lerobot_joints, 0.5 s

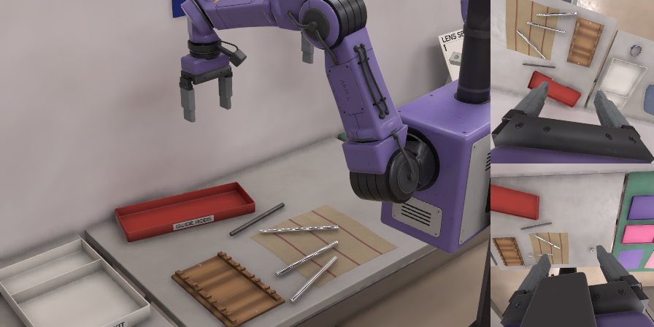R joints 151 -1 15 71 23 -98 43, 561 -154 1204, 0 0 -100, 3 -100 0, 91. L joints 163 5 0 88 22 -90 24, 512 273 1199, 0 0 -100, 5 100 0, 88. Torso joints 780. Base. Camera -582 1209 1815, 64 -61 -46, -70 -72 -2
{"right_j1.pos": 151.1, "right_j2.pos": -0.7, "right_j3.pos": 15.0, "right_j4.pos": 70.6, "right_j5.pos": 23.0, "right_j6.pos": -97.5, "right_j7.pos": 42.6, "right_grip.pos": 97, "left_j1.pos": 163.4, "left_j2.pos": 4.7, "left_j3.pos": 0.1, "left_j4.pos": 88.0, "left_j5.pos": 21.8, "left_j6.pos": -89.9, "left_j7.pos": 23.8, "left_grip.pos": 93, "t1.pos": 779.5, "forward.pos": 0.0, "left.pos": 0.0, "turn_left.pos": 0.0}

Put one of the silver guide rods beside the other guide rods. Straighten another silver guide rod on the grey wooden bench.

{"right_j1.pos": 152.5, "right_j2.pos": -3.3, "right_j3.pos": 18.9, "right_j4.pos": 79.0, "right_j5.pos": 19.6, "right_j6.pos": -88.1, "right_j7.pos": 36.8, "right_grip.pos": 87, "left_j1.pos": 166.9, "left_j2.pos": 6.9, "left_j3.pos": 2.3, "left_j4.pos": 102.1, "left_j5.pos": 13.7, "left_j6.pos": -77.0, "left_j7.pos": 11.3, "left_grip.pos": 86, "t1.pos": 779.5, "forward.pos": 0.1, "left.pos": 0.0, "turn_left.pos": 0.0}
